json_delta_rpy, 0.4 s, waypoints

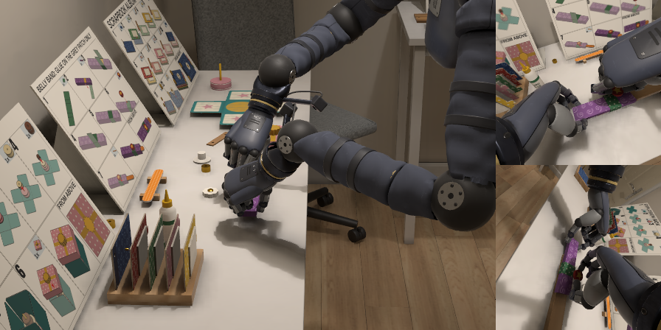R 471 -5 42, 23 -7 -97, 28 96 0, 10, tips 17 29 106, 18 63 108, 6 44 64, -10 42 57, -22 41 52. L 461 85 28, -4 -43 -90, -100 0 4, 16, tips 14 -26 124, 15 -68 125, 6 -45 63, -10 -43 56, -22 -42 51. Camera 341 1471 740, 8 -91 -41, -100 -7 -3

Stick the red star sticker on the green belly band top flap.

{"right": {"position": {"x": -6.1, "y": 11.4, "z": -8.4}, "rotation": {"roll": 0.0, "pitch": 0.2, "yaw": 1.7}, "grip": 0.06, "thumb": {"thumb_x": -0.5, "thumb_y": 1.4, "thumb_z": -1.1}, "index": {"index_x": 0.9, "index_y": -5.1, "index_z": -2.1}, "middle": {"middle_x": 0.0, "middle_y": 0.1, "middle_z": 0.0}, "ring": {"ring_x": -0.3, "ring_y": -0.6, "ring_z": -0.1}, "little": {"little_x": 0.4, "little_y": 0.0, "little_z": -0.1}}, "left": {"position": {"x": -0.2, "y": 0.1, "z": 0.3}, "rotation": {"roll": 0.0, "pitch": 0.0, "yaw": -0.7}, "grip": 0.01, "thumb": {"thumb_x": 1.2, "thumb_y": -7.3, "thumb_z": -2.2}, "index": {"index_x": 1.0, "index_y": 7.9, "index_z": -1.8}, "middle": {"middle_x": 0.0, "middle_y": 0.7, "middle_z": -0.3}, "ring": {"ring_x": -0.1, "ring_y": -0.2, "ring_z": -0.3}, "little": {"little_x": 0.6, "little_y": 0.8, "little_z": 0.7}}}
